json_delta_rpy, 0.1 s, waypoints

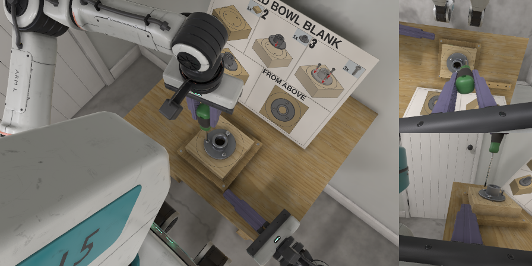R 307 -53 851, 9 98 -17, 100 -9 0, 0. L 380 80 1027, 0 0 -100, -27 96 0, 31. Base. Camera 196 -101 1641, 23 25 -94, 65 -76 -5

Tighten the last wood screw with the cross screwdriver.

{"right": {"position": {"x": 0.4, "y": -0.2, "z": -0.2}, "rotation": {"roll": 0.4, "pitch": 0.0, "yaw": -0.1}}, "left": {"position": {"x": 0.3, "y": -0.6, "z": 1.6}, "rotation": {"roll": 0.0, "pitch": 0.0, "yaw": 38.1}, "grip": 0.00}}
